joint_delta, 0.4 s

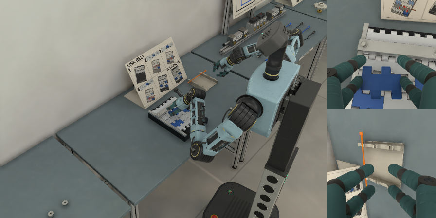R joints 45 94 -68 127 -136 49 64, 456 -392 124, 56 -10 -82, -81 15 -57, 20, tips 19 -18 131, 19 17 131, -19 18 131, -19 -18 131. L joints 24 18 -47 114 1 -89 137, 509 58 119, 65 -3 -76, -5 -100 0, 43, tips 19 30 131, 19 -29 131, -19 -36 132, -19 36 132. Torso joints 787. Base. Camera -188 1208 1327, 41 -62 -67, -83 -55 0

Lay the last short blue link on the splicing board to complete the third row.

R500499500500499500501501t500500500i500500500m500500500r500500500 L461421363533392441555500t500500499i500499500m500544484r500456484 B500500500
